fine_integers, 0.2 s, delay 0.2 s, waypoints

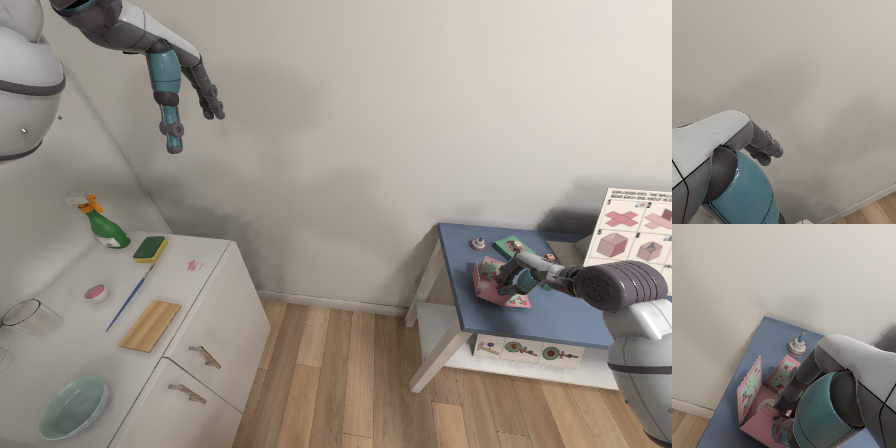R 597 -415 76, 3 24 -97, 99 -17 -1, 0, tips 22 49 152, 31 65 154, 7 65 154. L 601 291 495, 0 0 -100, -100 0 0, 119, tips 21 14 152, 30 -130 154, 6 -130 154. Base. Camera 188 7 667, 72 6 -69, 9 -100 0
59726,-41517,7645,-22723,-19080,-2635,0,2242,4881,15160,3087,6507,15356,668,6501,15384,60083,29065,49489,22213,-22207,-32,11900,2135,1351,15194,2994,-12959,15360,581,-13010,15448,0,0,0

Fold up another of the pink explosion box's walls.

58238,-39704,6260,-25990,-21752,-3919,0,2505,6481,14561,2947,5191,14768,687,5725,14989,60109,28979,49469,22220,-22213,-8,11900,2135,1351,15194,2994,-12959,15360,581,-13010,15448,1,7,-5
